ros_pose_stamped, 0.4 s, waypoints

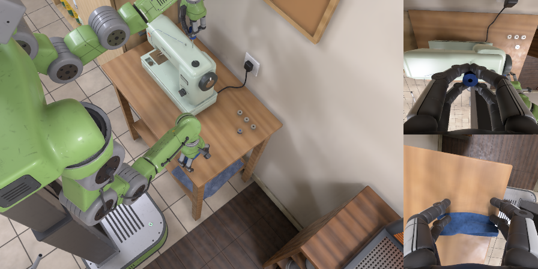R 420 -142 560, 4 -15 -99, -98 -19 -1, 73, tips 18 -45 147, 18 44 147, -18 46 146, -18 -49 146. L 631 160 904, 0 0 -100, 1 -100 0, 0, tips 19 5 147, 18 -8 147, -18 -7 147, -18 6 146. Camera 84 -542 1831, 30 33 -89, 79 -62 3
right_pose: {position: {x: 0.4201, y: -0.1422, z: 0.5604}, orientation: {x: 0.769, y: -0.634, z: 0.063, w: 0.044}}
right_gripper: {position: 0.0729}
right_thumb: {thumb_x: 0.0184, thumb_y: -0.0448, thumb_z: 0.1468}
right_index: {index_x: 0.0184, index_y: 0.0441, index_z: 0.1469}
right_middle: {middle_x: -0.0184, middle_y: 0.0459, middle_z: 0.1464}
right_ring: {ring_x: -0.0184, ring_y: -0.0487, ring_z: 0.1460}
left_pose: {position: {x: 0.6314, y: 0.1602, z: 0.9043}, orientation: {x: 1.000, y: 0.004, z: -0.001, w: 0.000}}
left_gripper: {position: 0.0000}
left_thumb: {thumb_x: 0.0189, thumb_y: 0.0048, thumb_z: 0.1468}
left_index: {index_x: 0.0184, index_y: -0.0076, index_z: 0.1472}
left_middle: {middle_x: -0.0184, middle_y: -0.0068, middle_z: 0.1466}
left_ring: {ring_x: -0.0184, ring_y: 0.0058, ring_z: 0.1464}

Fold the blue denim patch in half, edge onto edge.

right_pose: {position: {x: 0.4185, y: -0.1432, z: 0.5605}, orientation: {x: 0.769, y: -0.634, z: 0.066, w: 0.044}}
right_gripper: {position: 0.0731}
right_thumb: {thumb_x: 0.0184, thumb_y: -0.0450, thumb_z: 0.1468}
right_index: {index_x: 0.0184, index_y: 0.0439, index_z: 0.1469}
right_middle: {middle_x: -0.0184, middle_y: 0.0490, middle_z: 0.1471}
right_ring: {ring_x: -0.0184, ring_y: -0.0452, ring_z: 0.1470}
left_pose: {position: {x: 0.6313, y: 0.1601, z: 0.9044}, orientation: {x: 1.000, y: 0.004, z: -0.001, w: 0.000}}
left_thumb: {thumb_x: 0.0186, thumb_y: 0.0001, thumb_z: 0.1452}
left_index: {index_x: 0.0184, index_y: -0.0002, index_z: 0.1443}
left_middle: {middle_x: -0.0184, middle_y: -0.0005, middle_z: 0.1440}
left_ring: {ring_x: -0.0184, ring_y: 0.0001, ring_z: 0.1442}
